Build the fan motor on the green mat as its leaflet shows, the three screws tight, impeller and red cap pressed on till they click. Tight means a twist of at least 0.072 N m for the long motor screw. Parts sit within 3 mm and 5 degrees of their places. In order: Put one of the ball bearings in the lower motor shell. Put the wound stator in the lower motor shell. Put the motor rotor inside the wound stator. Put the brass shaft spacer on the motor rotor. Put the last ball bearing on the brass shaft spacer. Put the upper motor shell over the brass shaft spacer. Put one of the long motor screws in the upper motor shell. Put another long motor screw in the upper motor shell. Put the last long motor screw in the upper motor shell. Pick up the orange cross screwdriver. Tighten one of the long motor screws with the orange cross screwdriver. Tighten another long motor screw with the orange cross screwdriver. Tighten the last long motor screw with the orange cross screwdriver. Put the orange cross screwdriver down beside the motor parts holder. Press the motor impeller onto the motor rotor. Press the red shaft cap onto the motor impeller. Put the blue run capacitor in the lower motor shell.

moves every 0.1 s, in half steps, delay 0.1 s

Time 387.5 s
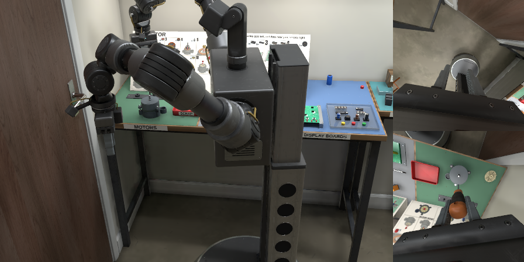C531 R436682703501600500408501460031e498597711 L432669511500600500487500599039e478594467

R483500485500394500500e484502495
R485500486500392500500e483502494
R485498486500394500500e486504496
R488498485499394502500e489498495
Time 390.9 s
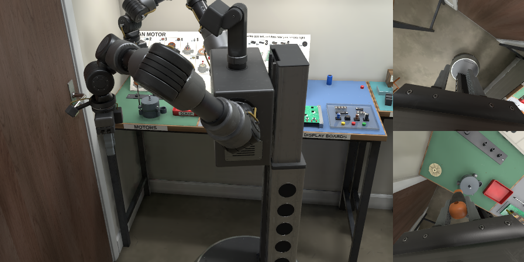C531 R426689691500600500583500556031e485600709 L433669510500600500487500599039e478594467

R497506501500586500500
R497506501500612500500
R497504501500614500500e494518513
R499506502500616500500
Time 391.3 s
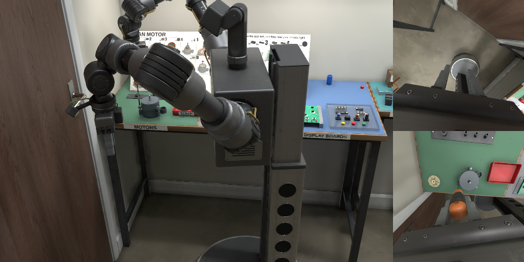C531 R426689691500600500600500505031e484601709 L433669510500600500487500599039e478594467

R499506502502616501500
R499506502502616501500
R499504502502616501500
R499504502502614501500
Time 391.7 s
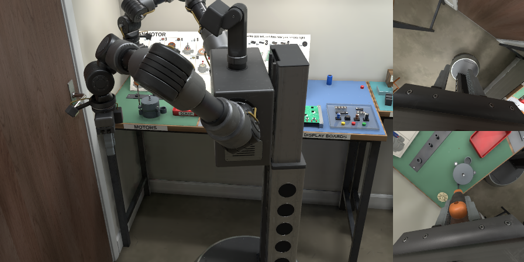C531 R426689691500600500574500433031e483604711 L433669510500600500486500599039e478594467

R499504502502614501500e495516511
R501504503502614501500
R501504503502614501500e499500502
R501504503500616500500
